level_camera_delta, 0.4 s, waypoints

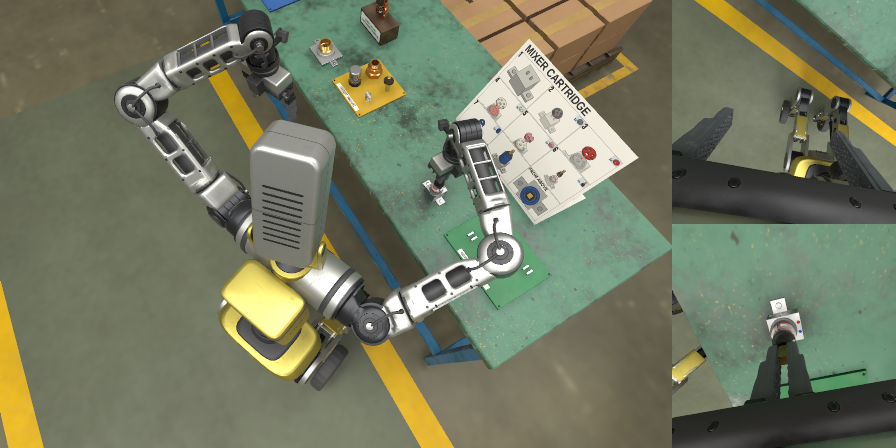R 293 951 515, 0 100 0, 87 0 49, 9. L -156 760 615, 0 100 0, 78 0 -62, 110. Base. Camera 1048, 0 93 37, 100 1 0

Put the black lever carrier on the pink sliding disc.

R500502500500500500497 L500500500 B500500500
